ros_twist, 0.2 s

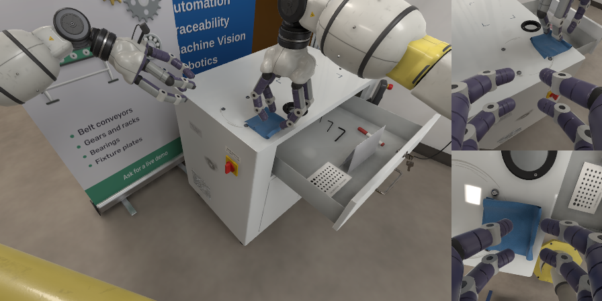R 826 38 913, -1 1 -100, -34 -94 -1, 45, tips 29 -35 234, 29 35 234, -29 36 235, -29 -35 234. L 805 366 981, 35 -74 -58, -90 -43 0, 40, tips 29 33 235, 29 -33 234, -29 -33 234, -29 33 235. Camera 149 23 1402, 67 20 -71, 29 -96 0

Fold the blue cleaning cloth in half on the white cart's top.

right_twist: {linear: {x: 0.019, y: 0.006, z: 0.000}, angular: {x: 0.01, y: 0.03, z: 0.70}}
right_gripper: {position: 0.045}
right_thumb: {thumb_x: 0.000, thumb_y: 0.000, thumb_z: 0.000}
right_index: {index_x: 0.000, index_y: 0.000, index_z: 0.000}
right_middle: {middle_x: 0.000, middle_y: 0.000, middle_z: 0.000}
right_ring: {ring_x: 0.000, ring_y: 0.000, ring_z: 0.000}
left_twist: {linear: {x: 0.000, y: 0.000, z: 0.000}, angular: {x: 0.00, y: 0.00, z: 0.00}}
left_gripper: {position: 0.040}
left_thumb: {thumb_x: 0.000, thumb_y: 0.000, thumb_z: 0.000}
left_index: {index_x: 0.000, index_y: 0.000, index_z: 0.000}
left_middle: {middle_x: 0.000, middle_y: 0.000, middle_z: 0.000}
left_ring: {ring_x: 0.000, ring_y: 0.000, ring_z: 0.000}
